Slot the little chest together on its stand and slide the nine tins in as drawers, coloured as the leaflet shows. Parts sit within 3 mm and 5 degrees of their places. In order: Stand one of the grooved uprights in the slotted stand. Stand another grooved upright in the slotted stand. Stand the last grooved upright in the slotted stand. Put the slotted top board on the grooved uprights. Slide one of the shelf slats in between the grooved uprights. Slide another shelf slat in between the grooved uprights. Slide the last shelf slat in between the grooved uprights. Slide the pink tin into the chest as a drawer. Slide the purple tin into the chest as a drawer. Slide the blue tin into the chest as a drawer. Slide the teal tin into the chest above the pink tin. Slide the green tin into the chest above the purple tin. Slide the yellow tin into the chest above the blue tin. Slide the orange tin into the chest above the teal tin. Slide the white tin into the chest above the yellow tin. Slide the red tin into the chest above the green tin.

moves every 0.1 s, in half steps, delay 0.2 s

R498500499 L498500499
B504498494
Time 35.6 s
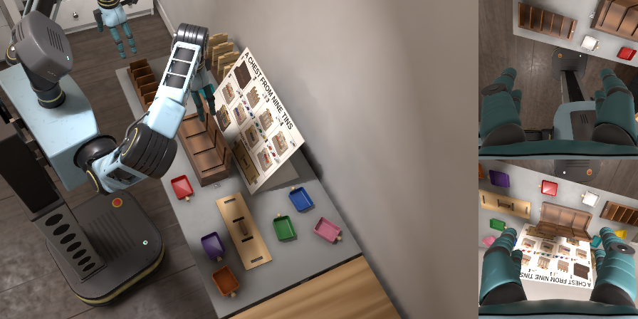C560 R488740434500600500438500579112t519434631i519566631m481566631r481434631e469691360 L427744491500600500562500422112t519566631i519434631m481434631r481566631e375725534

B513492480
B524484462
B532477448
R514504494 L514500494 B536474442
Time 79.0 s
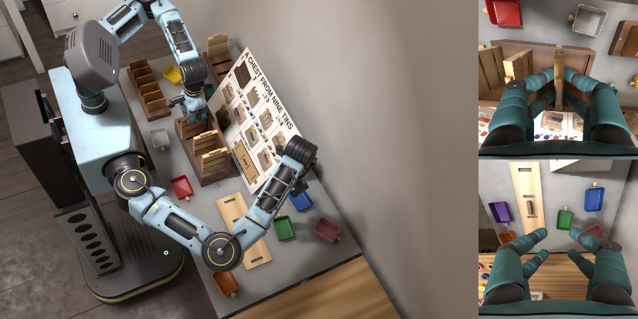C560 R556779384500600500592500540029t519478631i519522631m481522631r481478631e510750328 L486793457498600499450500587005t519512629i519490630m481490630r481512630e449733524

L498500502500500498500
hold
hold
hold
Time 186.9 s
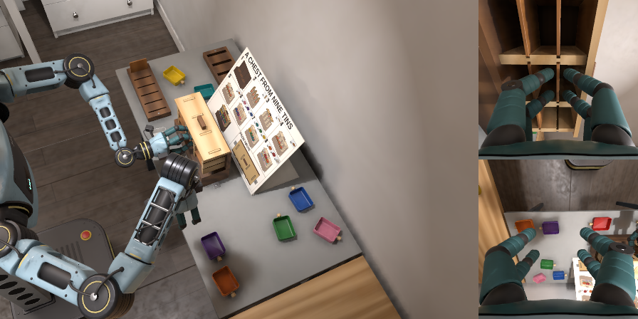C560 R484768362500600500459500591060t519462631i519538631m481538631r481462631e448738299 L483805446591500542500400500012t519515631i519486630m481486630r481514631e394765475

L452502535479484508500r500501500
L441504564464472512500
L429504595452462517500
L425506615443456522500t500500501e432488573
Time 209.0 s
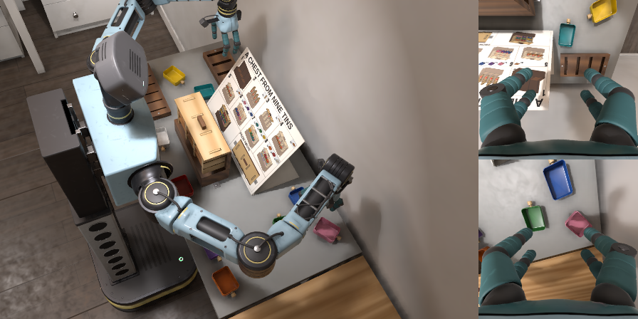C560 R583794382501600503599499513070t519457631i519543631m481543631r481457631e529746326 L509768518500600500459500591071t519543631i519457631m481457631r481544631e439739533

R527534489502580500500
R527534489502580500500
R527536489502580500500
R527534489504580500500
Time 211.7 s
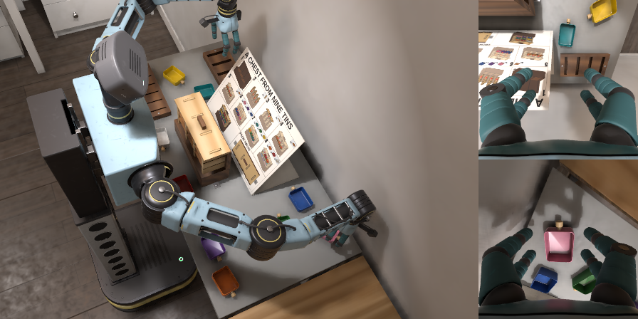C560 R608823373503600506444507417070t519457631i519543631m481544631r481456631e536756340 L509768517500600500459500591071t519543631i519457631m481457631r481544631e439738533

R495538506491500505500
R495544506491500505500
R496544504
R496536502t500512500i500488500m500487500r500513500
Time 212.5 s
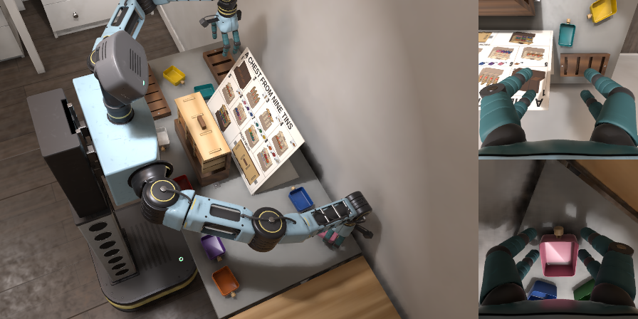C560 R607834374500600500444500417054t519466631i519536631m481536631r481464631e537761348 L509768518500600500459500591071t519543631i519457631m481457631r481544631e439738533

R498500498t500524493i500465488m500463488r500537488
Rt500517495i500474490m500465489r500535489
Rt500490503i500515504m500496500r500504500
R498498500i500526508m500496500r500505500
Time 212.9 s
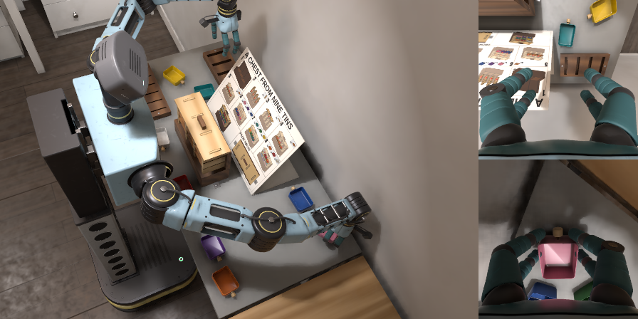C560 R607835374500600500444500417020t519479628i519516627m481534631r481466631e537762348 L509768518500600500459500591071t519543631i519457631m481457631r481544631e439738533

R498494500i500528507m500495500r500506500
R496488500i500512502m500493500r500508500
R496478500i500502500m500492500r500509500
R496466500i500498500m500491500r500510500
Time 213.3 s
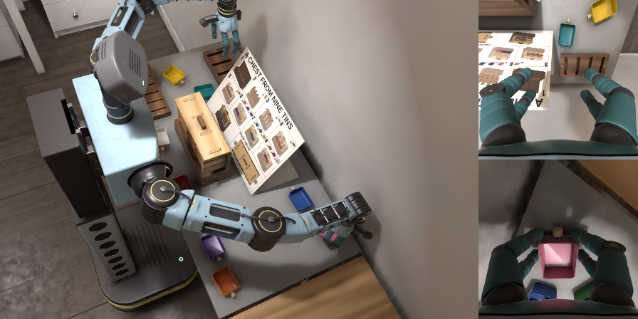C560 R607834374500600500444500417037t519472631i519525630m481535631r481465631e537762348 L509768518500600500459500591071t519543631i519457631m481457631r481544631e439738533

R496456500m500490499r500510499
R496454500m500489499r500511499
R498458500m500488498r500512498
R498470500m500487498
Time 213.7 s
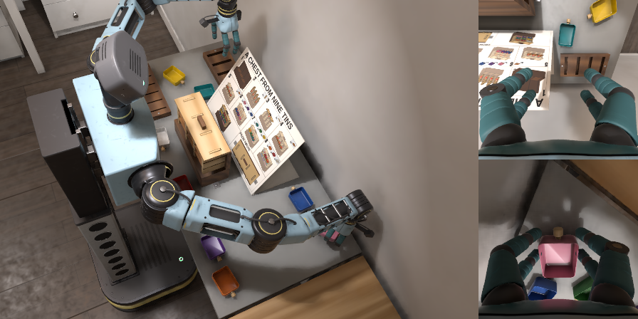C560 R607831374500600500444500417046t519470631i519531631m481535632r481465632e537760346 L509768517500600500459500591071t519543631i519457631m481457631r481544631e439738533

Rr500513498
Rm500486497r500514497
Rm500485497
R496498500m500484497r500515497
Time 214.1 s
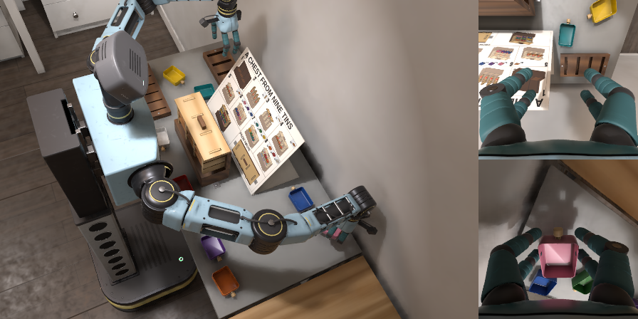C560 R607824374500600500444500417045t519470631i519531631m481535632r481466632e537757345 L509768518500600500459500591071t519543631i519457631m481457631r481544631e439738533

Rr500516497
Rm500483497
R496498500500498500500m500482496r500517496
R490494503500490500500r500518496
R481490508500478500500m500481496r500519496
R466482516500460500500m500481496e493484473
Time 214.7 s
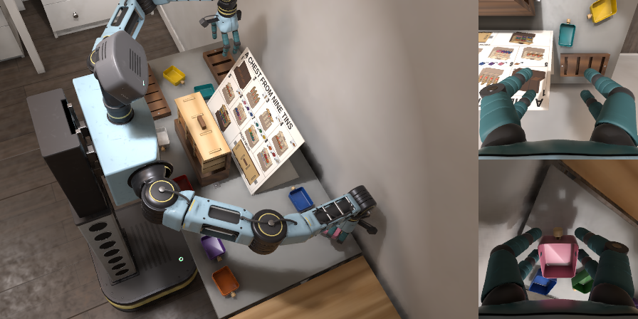C560 R607824374500600500444500417045t519470631i519531631m481534631r481466632e537757344 L509768517500600500459500591071t519543631i519457631m481457631r481544631e439738533

R451476523500444500500m500480496r500520496
R441470528498432500500m500479495r500521495
R436468531498424500500
R434466533498420500500m500478495r500522495
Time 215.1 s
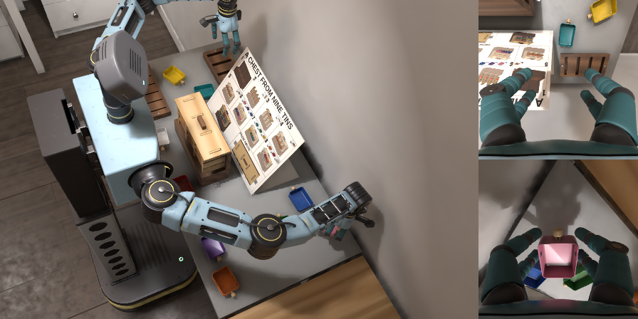C560 R604822376501600500457500410045t519470631i519531631m481534631r481466631e536755340 L509768517500600500459500591071t519543631i519457631m481457631r481544631e439738533

R434466533498420502500m500477495r500523495
R434466533500420502500
R434466535498420502500m500476494r500524494e492484481
R432468533498420502500r500525494e494482485
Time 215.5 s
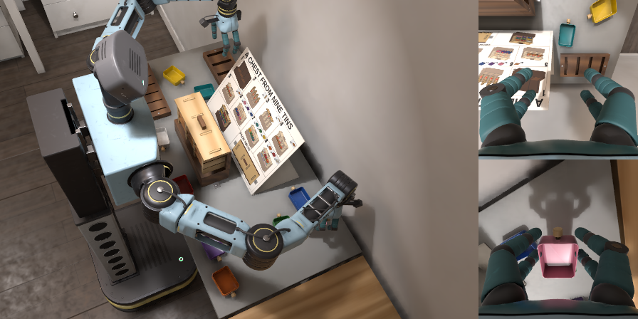C560 R592816382502600499506499400045t519470631i519531631m481534631r481466631e533753332 L509768518500600500459500591071t519543631i519457631m481457631r481544631e439738533

R432466533498420502500m500475494
R432466533498418504500m500474494r500526494
R434466533498418504500m500474493r500527493
R434468533498420502500m500473493
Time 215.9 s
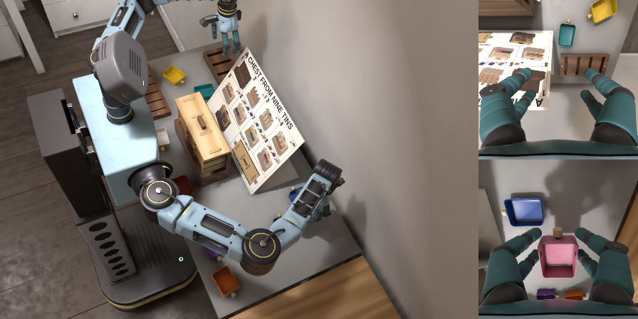C560 R581811387503600498551497414045t519470631i519531631m481534631r481466631e531750329 L509768518500600500459500591071t519543631i519457631m481457631r481544631e439738533

R434466533498420502500m500472493r500528493
R434466533498420502500r500529492
R434466535496418504500m500471492
R436468535496420504500r500530492e507486513
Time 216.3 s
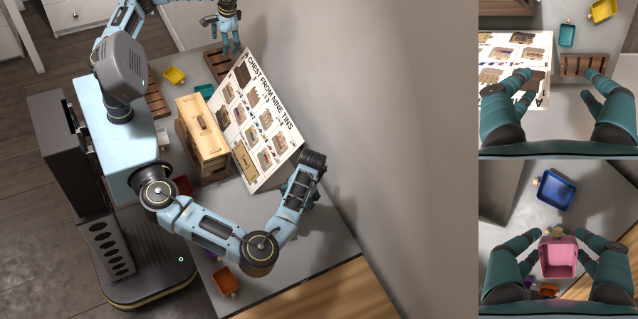C560 R570805393503600498585496447045t519470631i519531631m481534631r481466631e530749327 L509768518500600500459500591071t519543631i519457631m481457631r481544631e439738533

R438468538496420504500m500470492e508486515
R439470542496420504500m500470491r500531491e512482523
R441472546498420504500m500469491
R444474552496420502500m500468491r500532491
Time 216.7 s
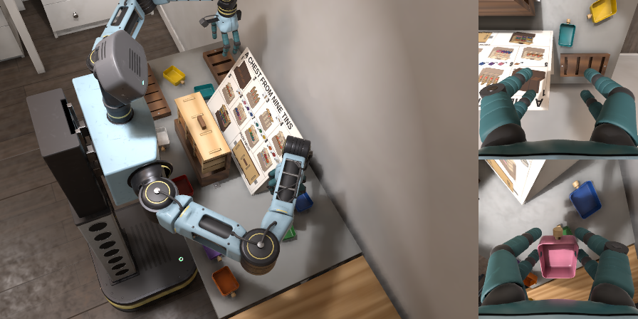C560 R559800399503600497600497492045t519470631i519531631m481534631r481466631e531747328 L509768518500600500459500591071t519543631i519457631m481457631r481544631e439738533

R446476554498420502500r500533490
R448476555496420502500m500467490
R448478555496420504500r500534490
R448476555496420504500m500466489r500534489
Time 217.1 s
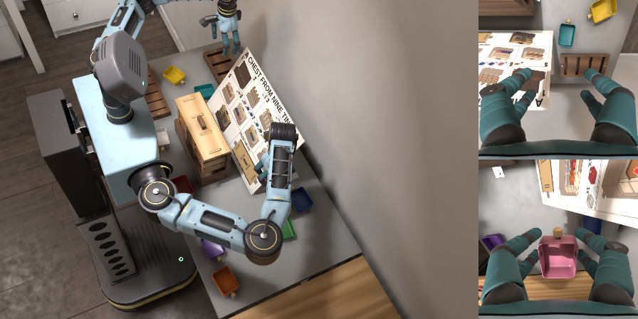C560 R549796407504600497592498539045t519470631i519531631m481534631r481466631e533745334 L509768518500600500459500591071t519543631i519457631m481457631r481544631e439738533

R448476555498422504500r500535489
R448476555498422504500m500465489e514486560
R448478555498422504500e512484560
R448478555496420504500m500464488r500536488
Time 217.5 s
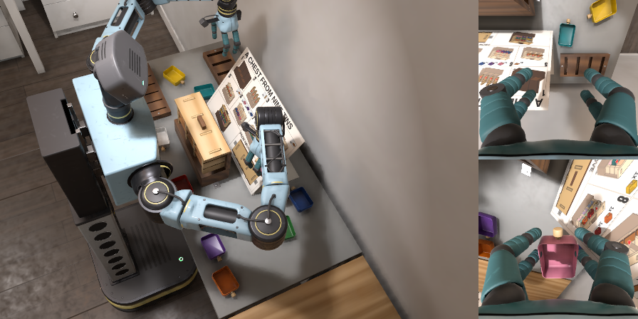C560 R540792417504600496564501577045t519470631i519531631m481534631r481466631e536743343 L509768518500600500459500591071t519543631i519457631m481457631r481544631e439738533

R448478555496420504500r500537488
R448476555496420504500m500463488
R448476555496422504500m500462487r500538487
R450476553498424504500
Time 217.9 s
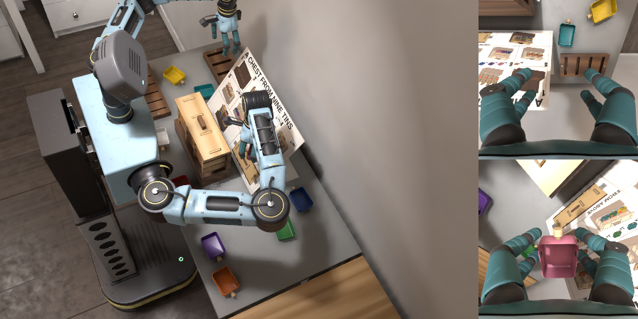C560 R532788426504600495522504597045t519470631i519531631m481534631r481466631e538741353 L509768518500600500459500591071t519543631i519457631m481457631r481544631e439738533

R452480549498428504500
R462484538498442504500m500461486r500539486e495486550
R471488527498458502500e496492534
R483492512500476500500m500460485r500540485e496492522
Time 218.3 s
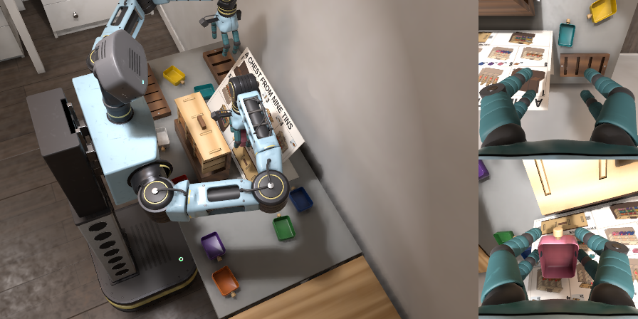C560 R523784436505600494476507597045t519470631i519531631m481534631r481466631e538739365 L509768518500600500459500591071t519543631i519457631m481457631r481544631e439738533

hold
Rm500459485r500541485
hold
R500500498m500458484r500541484
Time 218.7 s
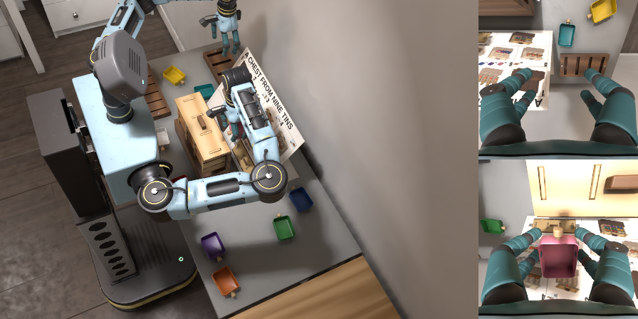C560 R519783439505600494458507591045t519470631i519531631m481534631r481466631e537738369 L509768518500600500459500591071t519543631i519457631m481457631r481544631e439738533

hold
B497499500
B487496500
B473492500
B460489499
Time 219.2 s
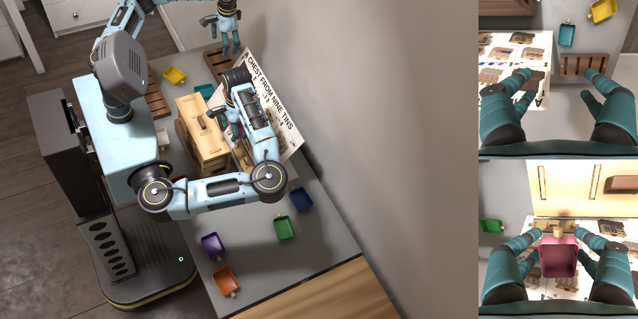C560 R519783439505600494458507590045t519470631i519531631m481534631r481466631e537738369 L509768518500600500459500591071t519543631i519457631m481457631r481544631e439738533

B450486499
B444484499
B442483500
B444484499
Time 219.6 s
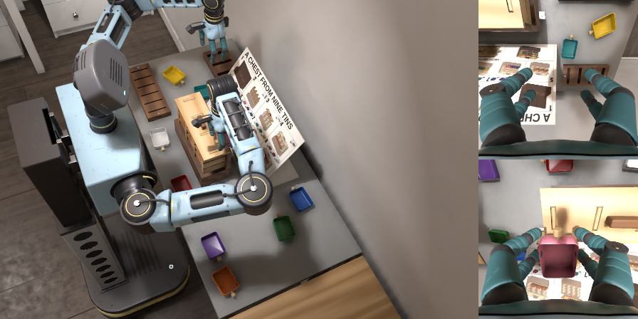C560 R509783431505600494458507591045t519470631i519531631m481534631r481466631e525738358 L499768509500600500459500591071t519543631i519457631m481457631r481544631e426738523

B450486499
B459488500
B471491500
B486496500
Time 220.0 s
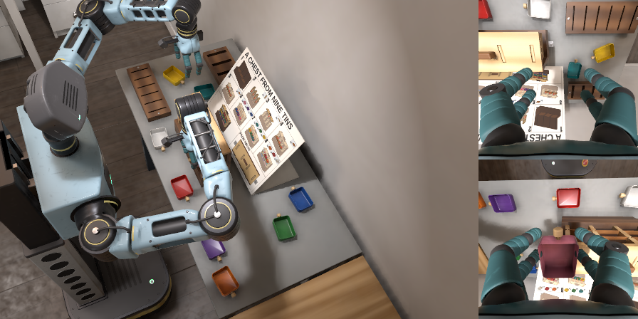C560 R488782412505600495459507591045t519470631i519531631m481534631r481466631e506738342 L478768490500600500459500591071t519543631i519457631m481457631r481544631e408738506

hold
hold
hold
hold
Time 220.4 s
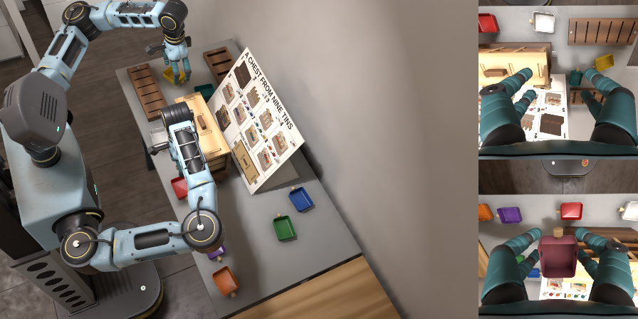C560 R482782406505600495458507591045t519470631i519531631m481534631r481466631e500738337 L472767485500600500459500591071t519543631i519457631m481457631r481544631e402738501

hold
hold
hold
hold
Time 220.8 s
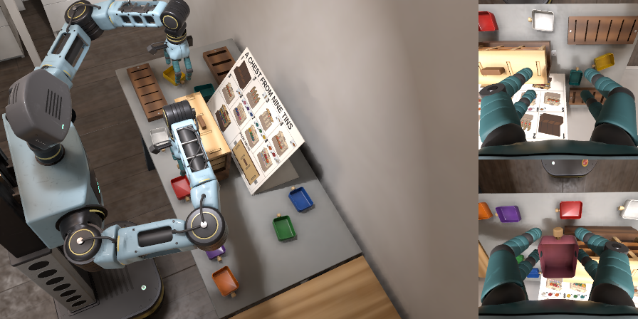C560 R482783407505600494458507591045t519470631i519531631m481534631r481466631e500738337 L472768486500600500459500591071t519543631i519457631m481457631r481544631e402738501

hold
hold
R482496498
R468498503502500500500
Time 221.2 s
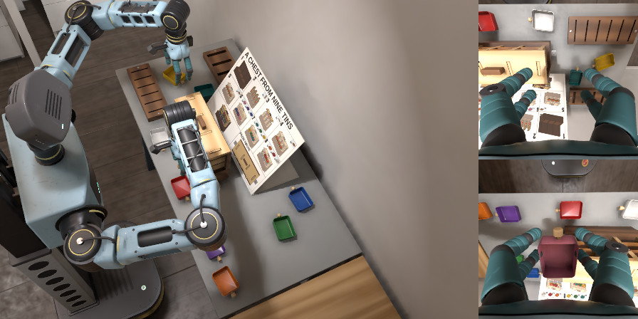C560 R482783407505600494458507591045t519470631i519531631m481534631r481466631e500738337 L472768486500600500459500591071t519543631i519457631m481457631r481544631e402738501

R452516513504500502500
R447542525506500503500
R458578534506498505500
R476606542506498505500
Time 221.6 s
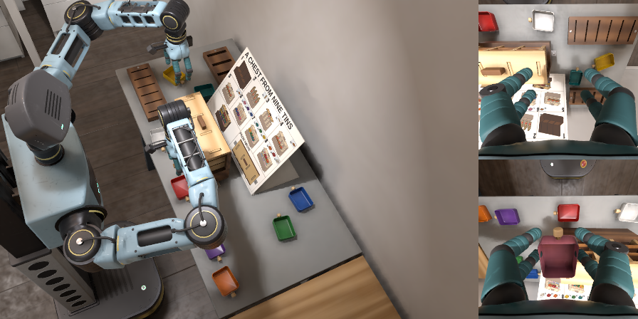C560 R478783408505600495458506591045t519470631i519531631m481534631r481466631e499738339 L472768486500600500459500591071t519543631i519457631m481457631r481544631e402738501

R489620543508498505500
R494620540e497556528
R497600532508500503500e496544520
R498576524
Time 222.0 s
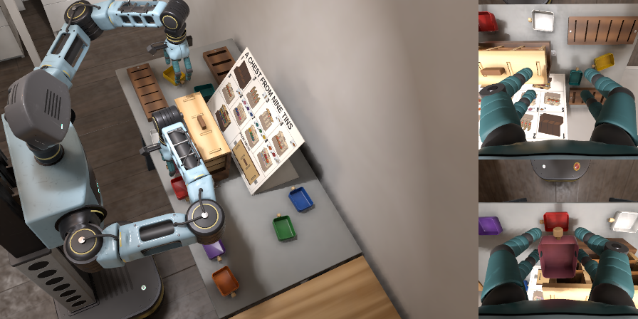C560 R473796414503600497458504591045t519470631i519531631m481534631r481466631e499746345 L472768486500600500459500591071t519543631i519457631m481457631r481544631e402738501

R499548514
R499528508
R500514502502500500500
hold
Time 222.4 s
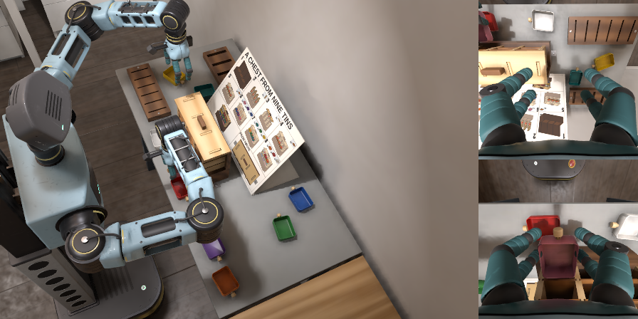C560 R472814420501600500458500591045t519470631i519531631m481534631r481466631e498752348 L472768486500600500459500591071t519543631i519457631m481457631r481544631e402739501

hold
hold
hold
hold
R502500498
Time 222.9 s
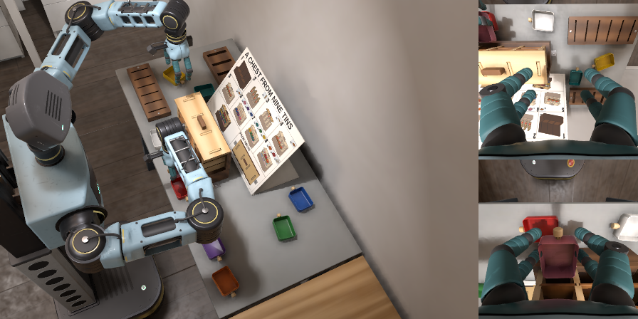C560 R472815421501600501458499591045t519470631i519531631m481534631r481466631e498753349 L472768486500600500459500591071t519543631i519457631m481457631r481544631e402739501

R504500500
R510502501500500498500
R514504503
R518504504500502496500
R521502506
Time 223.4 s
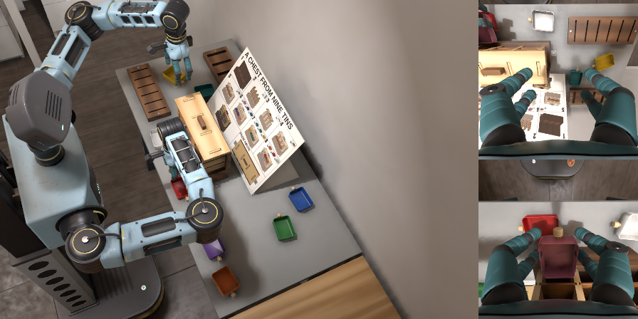C560 R473816421501600501458500591045t519470631i519531631m481534631r481466631e498753349 L472768486500600500459500591071t519543631i519457631m481457631r481544631e402739501

R527500509
R531500511
R531502513502500498500
R529502511
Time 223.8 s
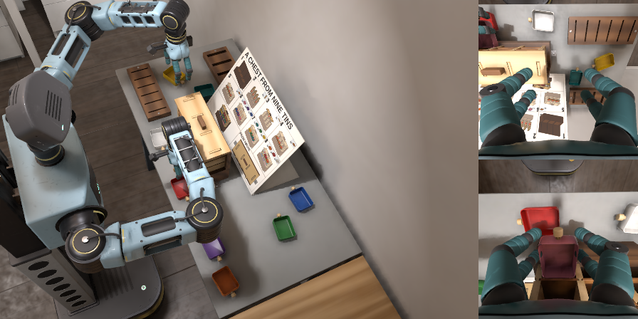C560 R477816422502600501458500591045t519470631i519531631m481534631r481466631e498753349 L472768486500600500459500591071t519543631i519457631m481457631r481544631e402739501

R523502508
R516500504502500496500
hold
hold
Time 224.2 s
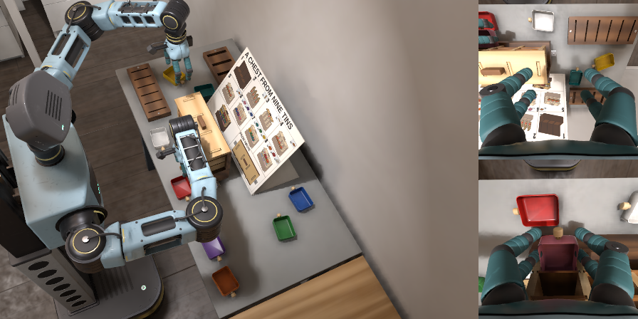C560 R482817425503600502458500591045t519470631i519531631m481534631r481466631e498754350 L472768486500600500459500591071t519543631i519457631m481457631r481544631e402739501

hold
R498498498500500500500
hold
Rt500487500i500513500m500469491r500531491
Rt500477500i500522500m500480497r500520497
Ri500520500m500483499r500517499
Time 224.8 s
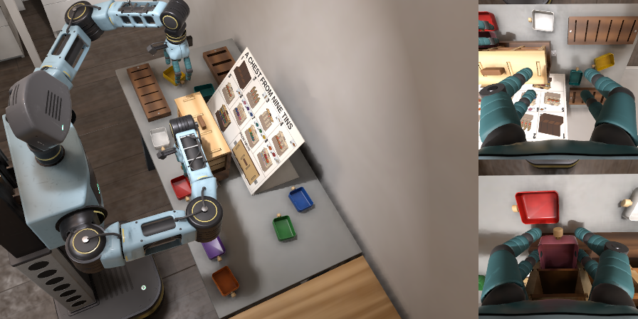C560 R483817425504600502458500591045t519470631i519531631m481534631r481466631e498754350 L472768486500600500459500591071t519543631i519457631m481457631r481544631e402739501

Rm500486500r500513500
Rm500489500r500510500
R500500498m500493500r500506500
Rm500496500r500503500
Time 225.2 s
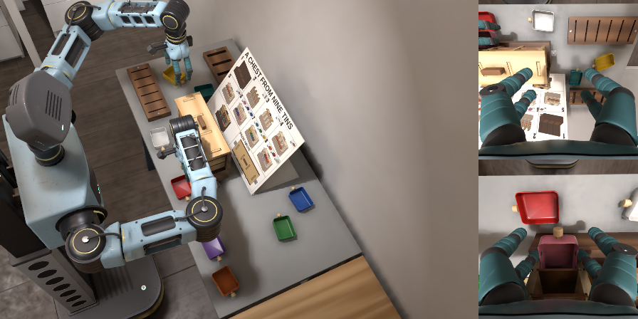C560 R483817425504600502458500591087t519448631i519551631m481535633r481466633e498754350 L472768486500600500459500591071t519543631i519457631m481457631r481544631e402739501

Rm500499500r500499500
Rm500503500r500496500
Rm500507500r500493500
Rm500510499r500491499
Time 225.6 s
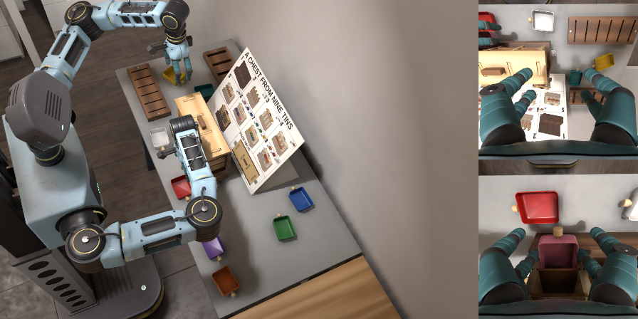C560 R483817425504600502458500591089t519447631i519552631m481535633r481464633e498754350 L472768486500600500459500591071t519543631i519457631m481457631r481544631e402739501

Rm500513499r500487499
Rm500512498r500489498
Rr500492499
R492498495
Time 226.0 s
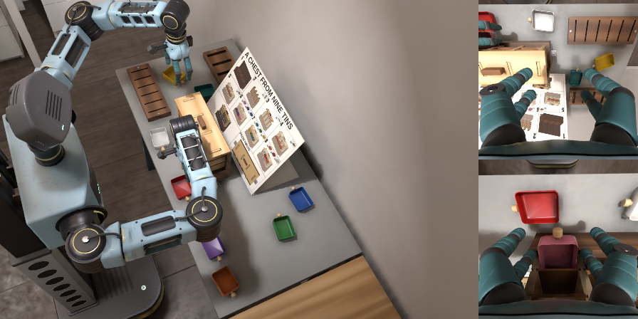C560 R483817425504600502458500591089t519447631i519552631m481545633r481455632e498754350 L472768486500600500459500591071t519543631i519457631m481457631r481544631e402739501

R485498490
R471498485
R458500478
R452500477
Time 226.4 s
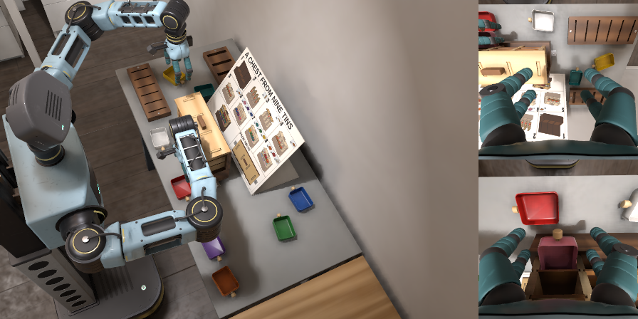C560 R482817425504600502458500591089t519447631i519552631m481552631r481448632e498754350 L472768486500600500459500591071t519543631i519457631m481457631r481544631e402739501

R458500480500500498500
R469502485503500492500t500512500i500489500m500488500r500511500
R483508492508500483500
R490512495513500473500t500511500i500489500m500488500r500510500e500488502
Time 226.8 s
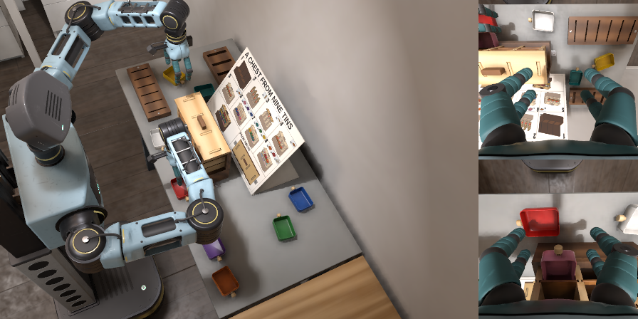C560 R475817422505600502458500591089t519447631i519552631m481553631r481447632e498754349 L472768486500600500459500591071t519543631i519457631m481457631r481544631e402739501

R494514495513500467500t500511500i500489500m500488500r500510500e497488510
R496514496513500467500t500512500i500489500m500488500r500511500e497488512
R496512498513500471500t500512500i500489500m500488500r500511500e497492512
R500508498510500481500t500512500i500488500m500488500r500512500
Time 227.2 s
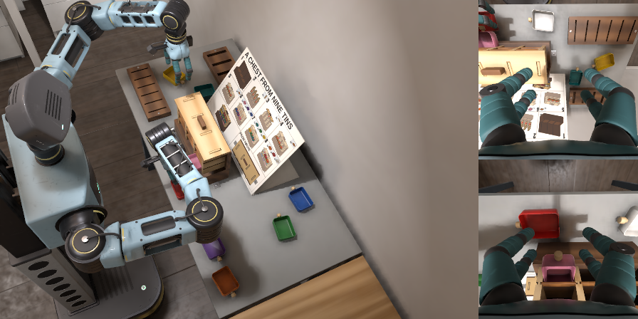C560 R473819421518598508458500591063t519461631i519540631m481539631r481459632e498753349 L472768486500600500459500591071t519543631i519457631m481457631r481544631e402738501

R500502498505500488500t500505500i500488500m500493500r500512500
R502500498t500506500i500494500m500494500r500506500
Rt500501499i500498499m500498499r500503499
R504498500t500506499i500493498m500492498r500507498
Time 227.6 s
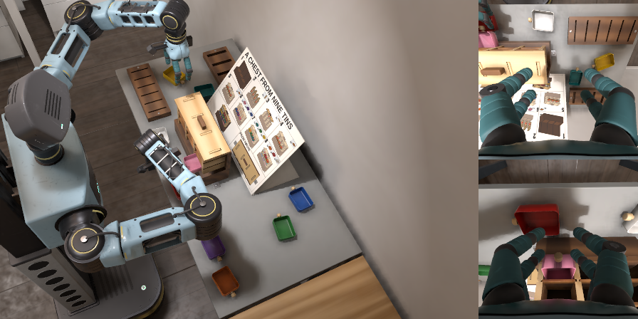C560 R473820421530594514458500591038t519474631i519528632m481527631r481471632e498752351 L472768486500600500459500591071t519543631i519457631m481457631r481544631e402738501

R508498503t500501500i500498500m500499500r500502500
R515500506t500504499i500493498m500494498r500507498
R521500508t500499501i500501501m500501501r500500501
R527500509t500499500r500499500
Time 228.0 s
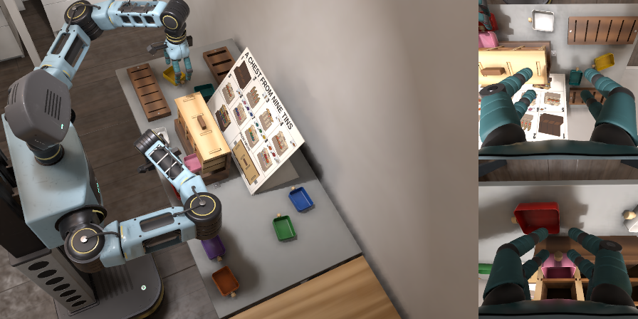C560 R474820421531594514458500591025t519479631i519521631m481521630r481479631e497751351 L472768486500600500459500591071t519543631i519457631m481457631r481544631e402738501

R529498511
R531498511i500501500
R531498511
R529498511
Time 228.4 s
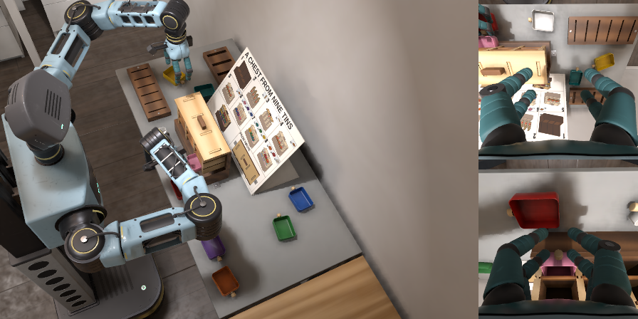C560 R478820423531594514458500591026t519479631i519521631m481521631r481479631e498752351 L472768486500600500459500591071t519543631i519457631m481457631r481544631e402738501

R527498509
R521500506
R516500504
hold
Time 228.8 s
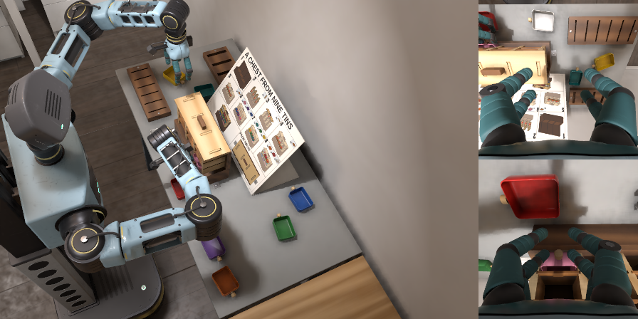C560 R484820426531594514458500591027t519478631i519521631m481522631r481478631e498752350 L472768486500600500459500591071t519543631i519457631m481457631r481544631e402738501

R504498500
hold
hold
hold
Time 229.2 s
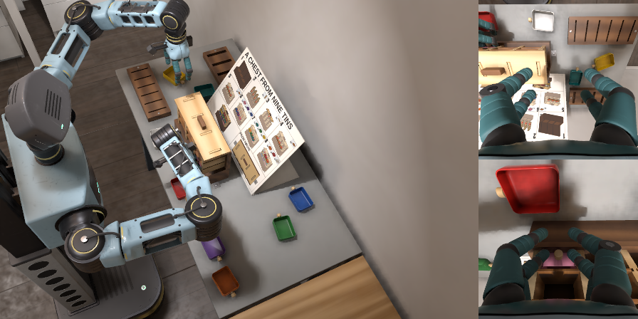C560 R486820427531594514458500591027t519478631i519521631m481522631r481478631e498752350 L472768486500600500459500591071t519543631i519457631m481457631r481544631e402738501

R489498493 L503506512
R477498488 L507516531
R470498483500498500500 L510530561
R472498477500494500500t500494500i500507500m500507500r500494500 L513542584
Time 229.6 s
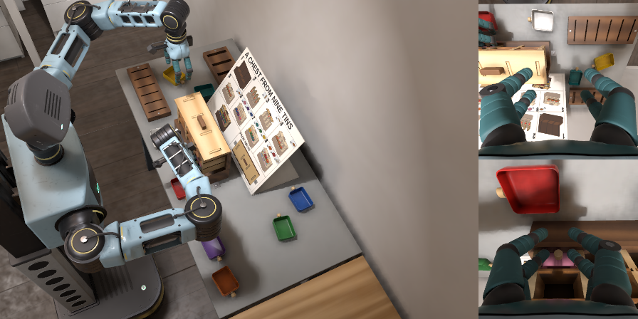C560 R485820426531594514458500591027t519478631i519521631m481521631r481478631e498752350 L473768487500600500459500591071t519543631i519457631m481457631r481544631e402738501

R482498458498482502500t500482500i500519500m500519500r500482500 L515544590
R495500435496468502500t500479500i500521500m500521500r500479500e517484435 L514540582
R514502407492450503500t500485500r500484500e519476393 L510528557
R532502389490436503500 L506518535
